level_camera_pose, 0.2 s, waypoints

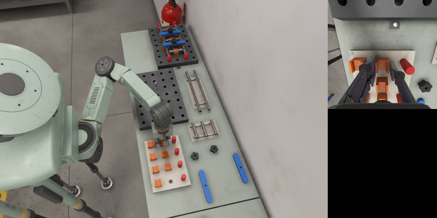R -9 959 449, 0 100 0, 98 0 20, 29. Base. Camera 1006, 0 84 55, 100 0 0
R498740362500600500598500520029 B500500500

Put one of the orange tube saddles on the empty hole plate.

R498738362500600500598500520001
